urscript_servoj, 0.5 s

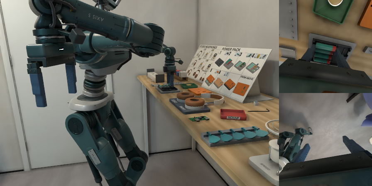R joints 88 18 72 113 84 108 48, 164 -571 1075, 0 0 -100, 0 -100 0, 110. L joints 77 100 -97 121 81 -72 48, 285 448 894, 0 0 -100, 43 -90 0, 64. Torso joints 419. Base. Camera 499 -1011 1200, -28 93 -24, 96 27 -4
servoj([1.5396, 0.3195, 1.2609, 1.9672, 1.4722, 1.8768, 0.8443]) # right
rq_move(0) # right
servoj([1.3367, 1.7472, -1.6933, 2.1177, 1.4170, -1.2524, 0.8405]) # left
rq_move(107) # left
set_torso([0.419])
set_base([0.000, 0.000, 0.0000])

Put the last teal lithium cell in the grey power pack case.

servoj([1.3230, 1.7378, -1.7072, 2.1091, 1.4047, -1.2274, 0.8452]) # left
rq_move(130) # left
set_base([0.000, 0.000, -0.0001])
